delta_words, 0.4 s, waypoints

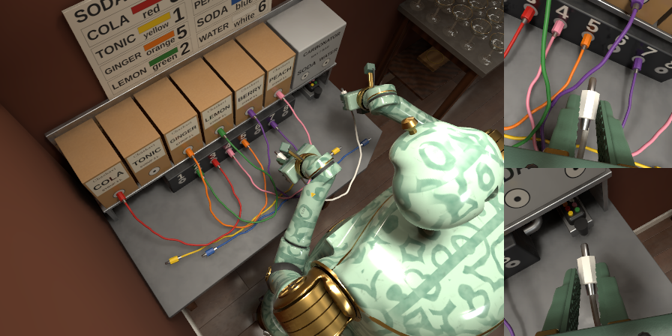R 325 1015 736, -21 77 61, 94 0 33, 17. L 115 1025 518, -38 75 54, 70 -15 70, 18. Base. Camera 1212, 2 90 43, 100 -2 0

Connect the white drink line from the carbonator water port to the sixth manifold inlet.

R away 60 ccw 12 close 17 L right 10 down 60 away 70 tipaway 2 cw 7 tipright 2 close 17 B500500500
